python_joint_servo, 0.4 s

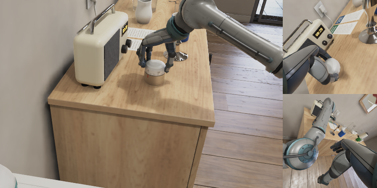R joints 151 16 63 111 105 49 -147, 415 119 195, 0 0 -100, 76 65 0, 93, tips 15 -10 122, 21 103 119, 4 105 123, -13 105 119, -28 101 98. L joints 72 -12 -117 79 -88 84 150, 610 516 55, 0 0 -100, -59 -80 0, 53, tips 16 -13 123, 21 -80 123, 4 -82 123, -13 -75 120, -28 -75 108. Torso joints 676. Camera -164 604 470, 83 -5 -56, -2 -100 6
right.servo_j([2.627, 0.283, 1.094, 1.945, 1.831, 0.849, -2.566])
right.gripper.move(0.093)
right.move_thumb(0.015, -0.010, 0.122)
right.move_index(0.021, 0.103, 0.119)
right.move_middle(0.004, 0.105, 0.123)
right.move_ring(-0.013, 0.105, 0.119)
right.move_little(-0.028, 0.101, 0.098)
left.servo_j([1.256, -0.206, -2.040, 1.379, -1.536, 1.474, 2.613])
left.gripper.move(0.053)
left.move_thumb(0.016, -0.013, 0.123)
left.move_index(0.021, -0.080, 0.123)
left.move_middle(0.004, -0.082, 0.123)
left.move_ring(-0.013, -0.075, 0.120)
left.move_little(-0.028, -0.075, 0.108)
torso.move(0.676)

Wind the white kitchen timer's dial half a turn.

right.servo_j([2.621, 0.275, 1.092, 1.938, 1.831, 0.847, -2.566])
left.servo_j([1.296, -0.104, -1.943, 1.363, -1.268, 1.659, 1.846])
left.gripper.move(0.039)
left.move_thumb(0.015, -0.028, 0.120)
left.move_index(0.021, -0.067, 0.122)
left.move_middle(0.004, -0.074, 0.122)
left.move_ring(-0.013, -0.073, 0.120)
left.move_little(-0.028, -0.074, 0.108)
torso.move(0.677)
